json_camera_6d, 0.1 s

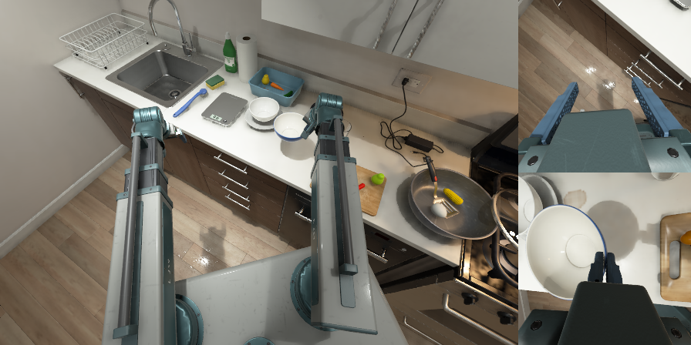R 189 -159 906, -7 18 98, 73 68 -7, 4. L -336 -117 874, -10 15 98, 97 -20 13, 80. Camera 822, 0 -55 -83
{"right": {"position": [0.189, -0.159, 0.906], "rotation": [0.679, -0.711, 0.181, 0.730, 0.679, -0.072], "gripper": 0.004}, "left": {"position": [-0.336, -0.117, 0.874], "rotation": [-0.219, -0.968, 0.125, 0.970, -0.202, 0.131], "gripper": 0.080}}

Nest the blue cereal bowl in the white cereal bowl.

{"right": {"position": [0.172, -0.198, 0.930], "rotation": [0.699, -0.693, 0.173, 0.711, 0.700, -0.069], "gripper": 0.000}, "left": {"position": [-0.336, -0.117, 0.873], "rotation": [-0.219, -0.968, 0.125, 0.971, -0.202, 0.131], "gripper": 0.080}}
